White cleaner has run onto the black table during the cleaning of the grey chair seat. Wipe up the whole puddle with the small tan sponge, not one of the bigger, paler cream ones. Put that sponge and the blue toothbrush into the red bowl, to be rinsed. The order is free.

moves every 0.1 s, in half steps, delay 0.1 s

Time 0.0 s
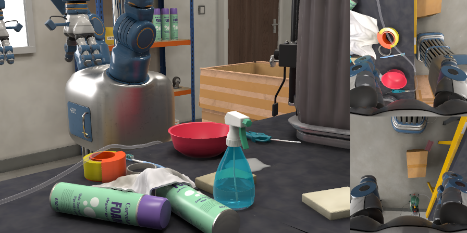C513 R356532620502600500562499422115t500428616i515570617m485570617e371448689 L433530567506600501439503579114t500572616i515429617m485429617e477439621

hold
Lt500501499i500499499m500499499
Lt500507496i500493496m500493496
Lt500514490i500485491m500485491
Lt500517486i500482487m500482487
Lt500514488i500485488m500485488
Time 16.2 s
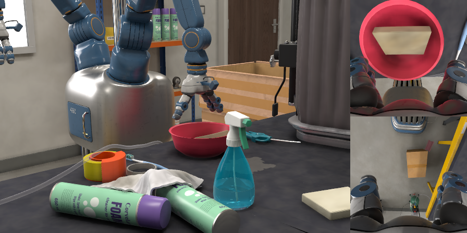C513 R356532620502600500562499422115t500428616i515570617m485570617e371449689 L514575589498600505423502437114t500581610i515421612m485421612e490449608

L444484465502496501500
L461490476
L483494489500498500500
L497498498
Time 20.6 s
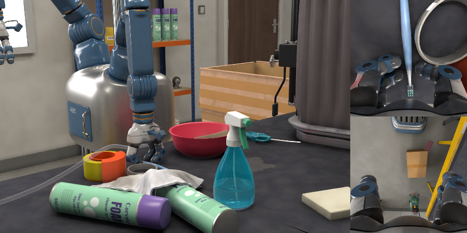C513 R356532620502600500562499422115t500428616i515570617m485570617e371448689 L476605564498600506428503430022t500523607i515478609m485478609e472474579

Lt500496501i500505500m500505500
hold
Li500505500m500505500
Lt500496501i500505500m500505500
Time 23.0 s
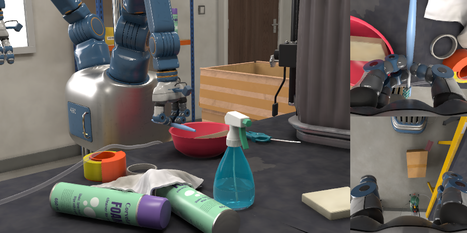C513 R356532620502600500562499422115t500428616i515570617m485570617e371449689 L498577569505600499429503430003t500514606i516488609m485489609e478451599

L572498574489500488500
L564500567490500489500
L559500561492500490500
L550500555492500490500
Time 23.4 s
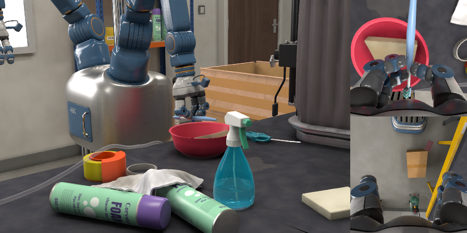C513 R356532620502600500562499422115t500428616i515570617m485570617e371449689 L513577584513599490429503430002t500514606i516488610m485489609e488448608

L542498545493500493500e522498518
L523498527e509498508
hold
L502500501501498498500
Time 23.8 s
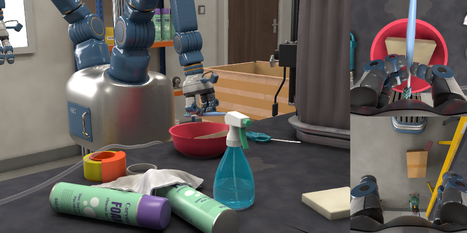C513 R356532620502600500562499422115t500428616i515570617m485570617e371449689 L520576591517598486429502430002t500514606i516488610m485489609e493447613

L502500501
L502500501500500500500
hold
Lt500498499i500506495m499502499
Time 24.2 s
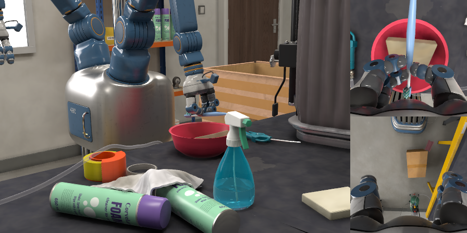C513 R356532620502600500562499422115t500428616i515570617m485570617e371449689 L520576591518597487429503429002t500514606i516488610m485489609e493447612

L498502499
L500520500
L500538500
L500548500
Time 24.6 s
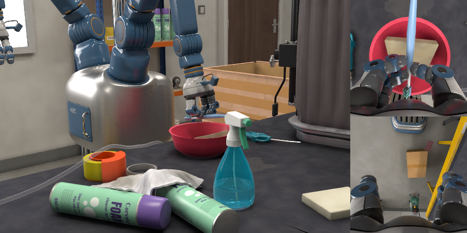C513 R356532620502600500562499422115t500428616i515570617m485570617e371448689 L520579591518598487429503429002t500514606i516488609m485489609e494449611

L500550500
L500542500
L500532500
L501524503
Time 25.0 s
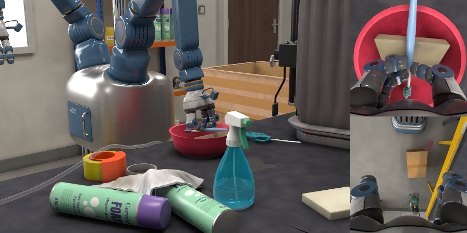C513 R356532620502600500562499422115t500428616i515570617m485570617e371449689 L520589591518598487429503429002t500514606i516488609m485489609e499458601

L502518504
L501510503
hold
hold
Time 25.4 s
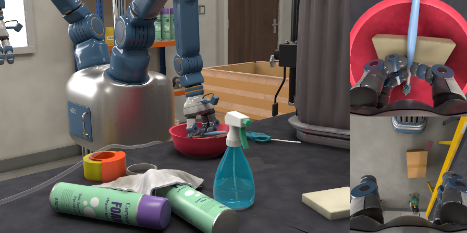C513 R356532620502600500562499422115t500428616i515570617m485570617e371448689 L520593592518597486429503429003t500514606i516488609m485489610e501462598

L500500500
Lt500499500i499504497
Li500501499m500501500
Lt500501500i500499500m500499499
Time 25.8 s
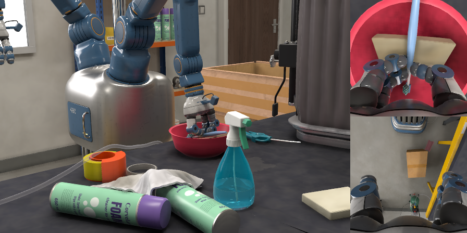C513 R356532620502600500562499422115t500428616i515570617m485570617e371449689 L520593592518597486429503429003t500514606i516488609m485489610e501462598

Lt500502500i500498500m500498499
Lt500503500i500498500m500497499
Lt500503500i500497500m500497499
Lt500506500i500493500m500493500
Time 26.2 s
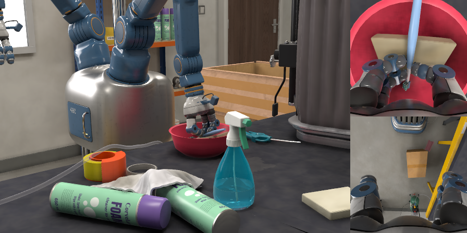C513 R356532620502600500562499422115t500428616i515570617m485570617e371449689 L520593592518597486429503429006t500516606i516486609m485487609e501462598

L500500500t500510501i499490500m500489500
Lt500508501i499491500
Lt500506501
hold
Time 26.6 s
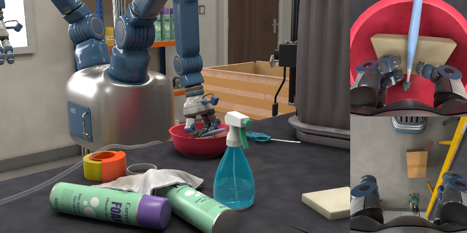C513 R356532620502600500562499422115t500428616i515570617m485570617e371449689 L520593592518598487429503429023t500524607i516478609m485478609e501462598

hold
L500496500
L500476500
L500454500
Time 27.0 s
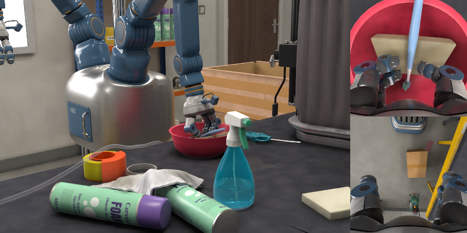C513 R356532620502600500562499422115t500428616i515570617m485570617e371449689 L520592592518598487429503429027t500526608i516476609m485476609e500462598

L501440498
L502438497502500501500
L505452496502500504500
L506472494502500504500
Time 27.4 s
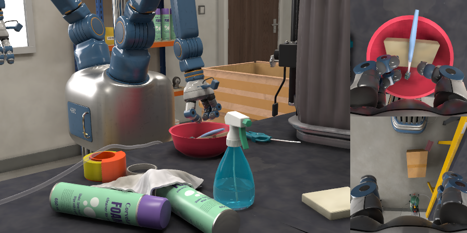C513 R356532620502600500562499422115t500428616i515570617m485570617e371449689 L521579591517598487429503429027t500526608i516476609m485475609e495451608

L506480494
L503482495502500501500
L502480497503500502500
L504480498
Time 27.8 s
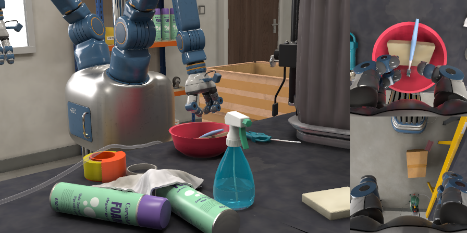C513 R356532620502600500562499422115t500428616i515570617m485570617e371449689 L521575590516598489429503429027t500526608i516476609m485475609e494447614

L506480494501500503500
L505482496
L507480497503500502500
L508476495
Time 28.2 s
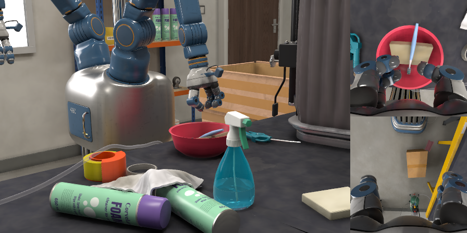C513 R356532620502600500562499422115t500428616i515570617m485570617e371449689 L523570589514598490429503429027t500526608i516476609m485475609e493444619

L508472491502500504500
L506472490504500505500
L506472490
L508472491502500504500
